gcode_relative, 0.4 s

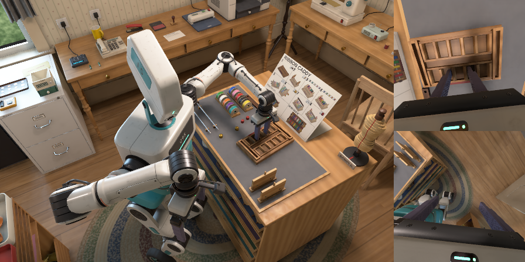R 326 -295 416, 0 0 -100, 0 -100 0, 128. L 383 401 54, 1 1 -100, -53 -85 -1, 49. Base. Camera 533 -608 1212, -31 59 -75, 91 41 -6

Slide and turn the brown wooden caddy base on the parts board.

T2 G91 G1 X-12.7 Y-28.0 Z-0.4 A0.2 B-0.1 C14.8 S35.7
